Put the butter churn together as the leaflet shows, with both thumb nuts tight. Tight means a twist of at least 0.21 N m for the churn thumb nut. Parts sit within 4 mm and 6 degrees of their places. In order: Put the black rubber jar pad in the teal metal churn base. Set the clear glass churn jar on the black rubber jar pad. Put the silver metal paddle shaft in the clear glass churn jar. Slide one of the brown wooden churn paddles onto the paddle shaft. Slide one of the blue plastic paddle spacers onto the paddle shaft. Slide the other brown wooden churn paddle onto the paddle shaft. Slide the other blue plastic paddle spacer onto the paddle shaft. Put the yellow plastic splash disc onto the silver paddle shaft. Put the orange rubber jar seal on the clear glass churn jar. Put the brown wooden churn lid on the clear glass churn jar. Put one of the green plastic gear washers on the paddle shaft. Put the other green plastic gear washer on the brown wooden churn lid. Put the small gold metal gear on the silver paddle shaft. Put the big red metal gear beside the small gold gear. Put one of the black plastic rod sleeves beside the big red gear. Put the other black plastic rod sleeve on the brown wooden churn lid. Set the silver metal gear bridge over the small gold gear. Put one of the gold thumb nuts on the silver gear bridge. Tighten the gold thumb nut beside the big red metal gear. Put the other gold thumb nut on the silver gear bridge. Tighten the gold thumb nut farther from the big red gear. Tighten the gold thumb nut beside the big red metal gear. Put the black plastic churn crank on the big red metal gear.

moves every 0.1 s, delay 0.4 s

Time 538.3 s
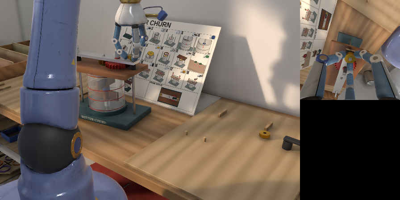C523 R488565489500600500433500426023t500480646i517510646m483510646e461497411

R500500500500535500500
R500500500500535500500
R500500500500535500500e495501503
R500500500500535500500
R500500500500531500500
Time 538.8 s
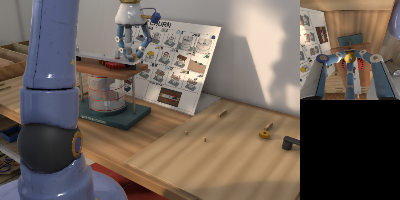C523 R488565488500600500404500472023t500480646i518509646m483510646e461497411

R500500500500526501500
R500500500500521500500
R500500500500515500500
R500500500500508500500i488494494m508494496
hold
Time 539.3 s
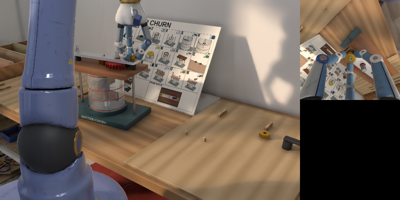C523 R489565488500600500406500533023t500480646i518509646m483510646e459498412

hold
hold
hold
hold
hold
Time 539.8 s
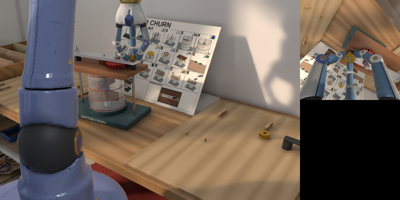C523 R489565488499600500414500550023t500480646i518509646m483510646e459498412

hold
R499501500500505500500
R499501500500512500500
R500500500500518500500
R500500500500524500500
R500500500500530500500
R500500500500533500500
R500500500500535500500
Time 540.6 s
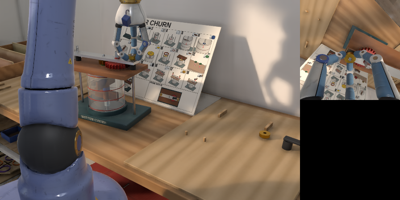C523 R488565487500600500418500557023t500480646i517509646m483509646e458498412

R499500500500535500500
R499500500500535500500
R500500500500534500500
R500500500500531500500
R500500500501527500500
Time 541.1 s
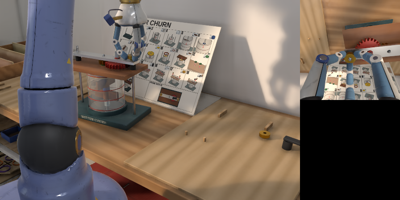C523 R488565487500600500467500595023t500480646i517509646m483509646e458498412

R500500500501521500500
R500500500500514500500e496501502
R500500501500507500500e496501503
R500500500500503500500i490493495m510496496
R500500500
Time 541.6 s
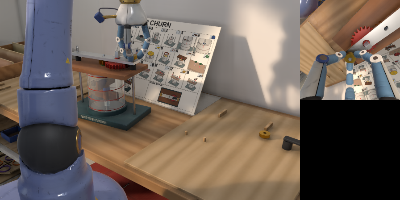C523 R487565487500600501524499597023t500480646i517510646m483509646e457498412

hold
hold
R500500500500505500500
R500500500500511500500
R500500501500518500500
R500500501500524500500
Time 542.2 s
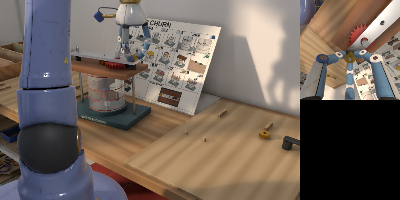C523 R487565487500600501534500594023t500480646i517509646m483510646e455498413

R500500500500529500500
R500500500500533500500
R500500501500535500500
R500500501501535500500
R500500500501535500500
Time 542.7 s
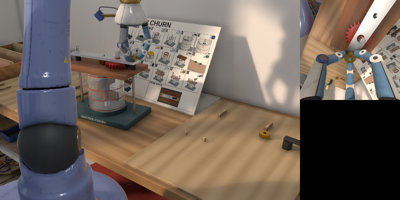C523 R487565487500600500557500582023t500480646i518509646m483510646e455498413

R500500500500535500500
R500500501500531500500
R500500501500527500500
R500501501500521500500
R500500501500514500500m509494496
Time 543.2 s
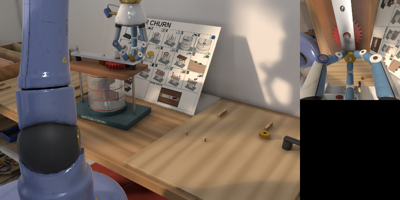C523 R486565487500600501595500531023t500480646i518509646m483510646e454498414

R500500501500507500500
hold
hold
R501500500500505500500
R501500500500512500500
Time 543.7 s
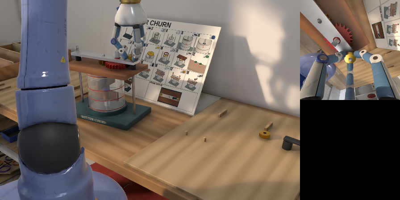C523 R486566487500600501599500488023t500480646i518509646m483510646e453498414

R500500501500518500500
R500500501500523500500e494501502
R500500500500529500500e493501502
R500500500500533499500
R501501500500535500500
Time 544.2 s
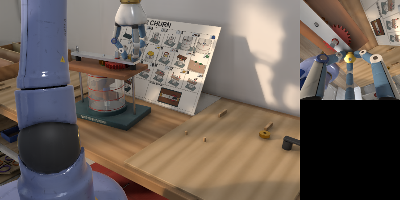C523 R486566488500600500597500475023t500480646i517509646m483509646e453499414

R501501500500535500500
R501500500500535500500
R500500500500534500500
R500501500500531500500
R501501500500527499500
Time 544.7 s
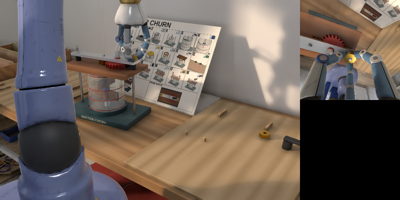C523 R486566488501600500569500428023t500480646i518509646m483510646e450499416

R500500500500521499500
R500500500500514500500
R501501500500507500500
hold
hold
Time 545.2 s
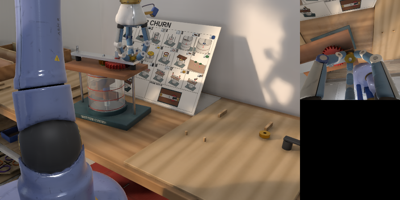C523 R487566489501600500516500401023t500480646i518509646m483510646e448500417

R500500500500500500500t500506498i491495496m507496497
Rt500502499i497498499m502499499
Rt500499500i501500500m499500500
Rt500499500i501501500m499501500
R501501500t500498500i502501500m498501500
Rt500498500m498501500
Rt500496500i503502500m496502500
Rm497502500
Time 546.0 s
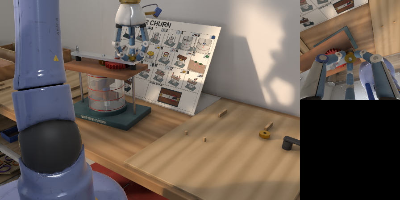C523 R487566489501600500503500400026t500479647i519510647m482510646e447500417

hold
Rt500499500i501501500
Rt500499500i501501500
hold
hold
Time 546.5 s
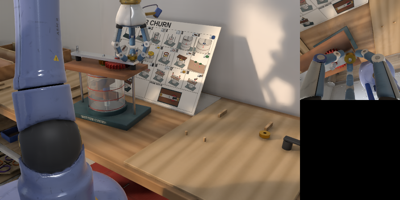C523 R487566489501600500503500400035t500474647i522512647m478512646e447500417

R500496500
R500492500500499500500
R500491500500494500500
R500493500500487500500
R500497500500479500500
R500499500500472500500
R500500500500464500500
R500500500500457500500
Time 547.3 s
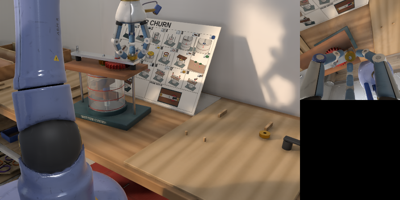C523 R487564489501600500505500400036t500474647i523513647m477513646e448500416

R500500500500453500500
R500499500500451500500
R500499500500451500500e503500500
R500500500499450500500e502500500
R500500500499450500500e504499499
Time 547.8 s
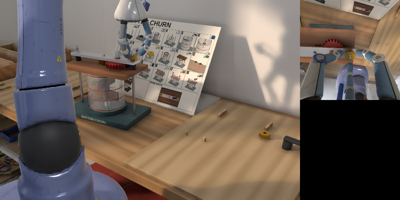C523 R486563489501600500561500421036t500474647i523513647m477513646e450499415

R501500499500450500500e505499498
R500500499500450500500
R500500500500450500500
R500499500500450501500
R501499500500450501500
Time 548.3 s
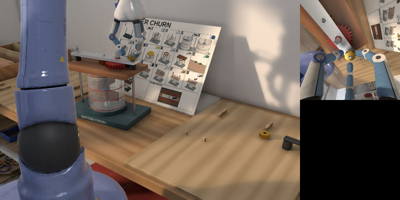C523 R486563488501600500600499493036t500474647i523513647m477513646e453498414

R501500500500450500500
R500500500500450500500
R500500500500450500500
R500500500500450500500
R500500500500450500500
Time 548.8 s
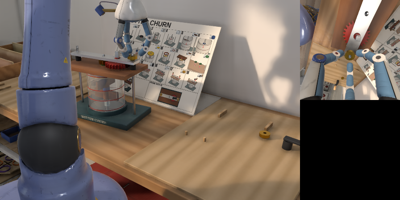C523 R487562487499600501564500577036t500474647i523513647m477513646e455498413

R500500500500450500500
R500500500500450500500
R500500500500450500500
R500499500500450500500
R500499500500450500500e499499499
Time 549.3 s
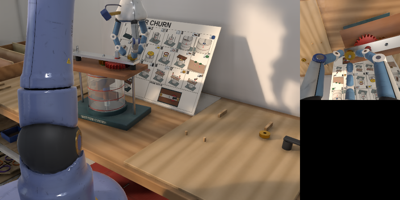C523 R488563487499600500466499594036t500474647i523513647m477513646e458498412

R500500500500450500500
R500500500500451500500
R500500499500452500500
R500500499501455500500
R500500500501461500500
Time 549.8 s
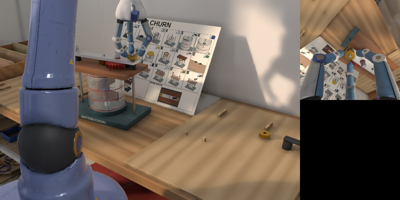C523 R489562488499600499404499527036t500474647i523513647m477513646e459498412

R500499500500467500500
R500499500500476500500
R500500500500484500500
R500503500500491500500
R500507500
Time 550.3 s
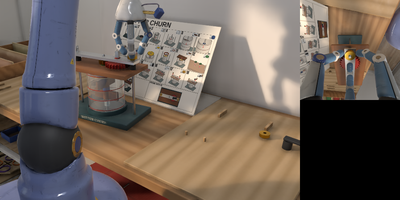C523 R488563489500600499417499444036t500474647i523513647m477513646e461497411

R500507500
R500506499
hold
R500501500
hold
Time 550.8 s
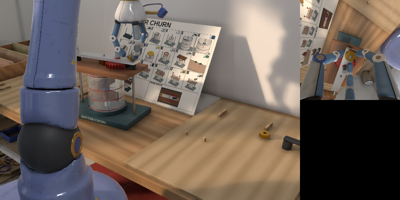C523 R488564489500600499435499424036t500474647i523513647m477513646e461497411

hold
Rt500503500i497499500m502499500
Rt500505500i495498500m504498500
Rt500505500
Rt500505500i495497500m504498500
Rt500505500i496497500m504498500
Rt500501500i499500500m504498500
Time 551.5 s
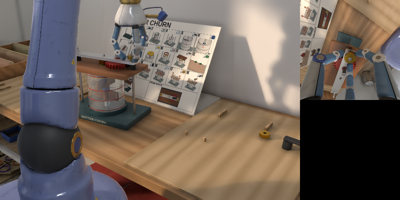C523 R488566489500600499435499424036t500474647i523513647m477513646e461497411

Rt500502499i497498499m502499499
Rt500506497i493496496m506497497
Rt500509496i489493494m509495495
Rt500507497i491495496m507496497
Rm507496497
hold
Rt500507497i491495496
Ri491494496
Rm508496496
R500499500500501500500
R500499500500506500500t500508497
R500500500500511500500i490494495
R500500500500518500500m508495496
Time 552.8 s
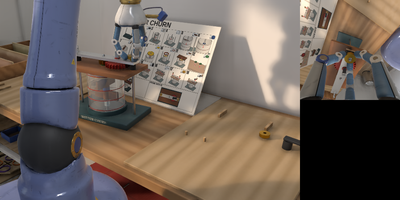C523 R488566489500600499435499424024t500480646i517510647m483510646e461497411

R500499500500524500500i489494495
R500499500500529500500
R500499500500533500500
R500500499500535500500t500509496i488493494m509494495
R500500499500535500500
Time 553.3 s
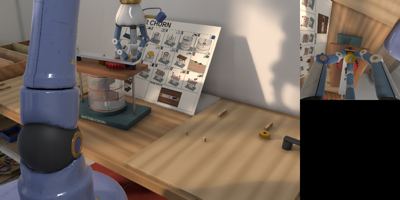C523 R488566489500600499423499436024t500480646i518510647m483510646e461497411

R500499500500535500500
R500499500500534500500
R500499499500531500500
R500499499500527500500e495501502
R500499500500521500500
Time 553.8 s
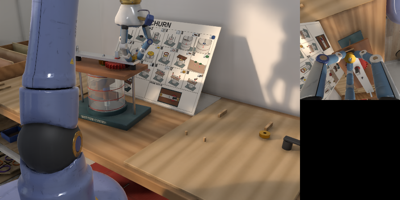C523 R488566488499600499400499492023t500480646i517510646m483510646e460497411

R500499500500515500500
hold
R500500500500502500500
hold
hold
